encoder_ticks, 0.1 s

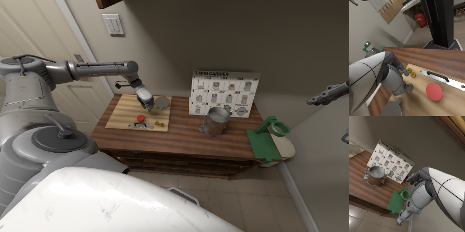R joints 58 82 -20 126 -93 89 -137, 463 -250 423, 0 0 -100, 97 25 0, 104, tips 9 -10 133, 25 112 135, 7 113 135, -11 113 131. L joints 44 83 -56 107 122 -68 -82, 490 395 127, 1 2 -100, 26 97 2, 15, tips 15 -29 134, 16 -72 135, 7 -47 80, -11 -43 71. Torso joints 727. Base. Head 25 51. Camera 123 33 660, 57 27 -78, 43 -90 0
2710,2979,1823,3484,995,3062,493,104,9,-10,133,25,112,135,7,113,135,-11,113,131,2550,2997,1416,3268,3432,1278,1112,15,15,-29,134,16,-72,135,7,-47,80,-11,-43,71,727,0,0,2048,2335,2628

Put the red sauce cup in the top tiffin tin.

2710,2979,1822,3483,994,3063,492,104,9,-10,133,25,112,135,7,113,135,-11,113,131,2510,3021,1430,3216,3470,1275,1061,15,15,-28,134,16,-72,135,7,-47,80,-11,-43,71,727,0,0,2048,2335,2628
